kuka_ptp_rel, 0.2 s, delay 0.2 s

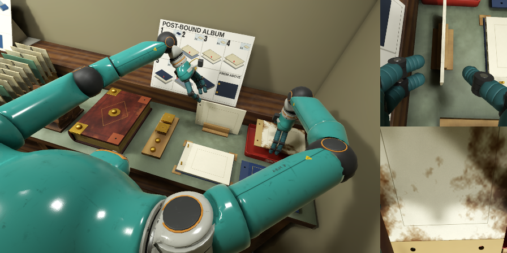R joints 90 74 -86 63 -79 71 8, 586 -478 65, 15 -3 -99, -99 1 -15, 126, tips 0 -78 143, 12 78 143, -12 79 143. L joints 98 15 -44 43 -89 79 -137, 596 -133 180, 0 -61 -79, -100 1 0, 42, tips 0 30 145, 12 -29 146, -12 -29 146. Torso joints 466. Base. Camera -59 -245 676, 68 14 -72, 28 -96 7

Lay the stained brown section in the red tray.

R: PTP_REL {A1 -0.78, A2 -0.22, A3 -0.02, A4 -0.12, A5 -0.06, A6 -0.80, A7 -0.08}
R: GRIP(125.4)
L: PTP_REL {A1 0.03, A2 -0.04, A3 0.00, A4 -0.11, A5 0.00, A6 0.00, A7 -0.05}
L: GRIP(45.5)
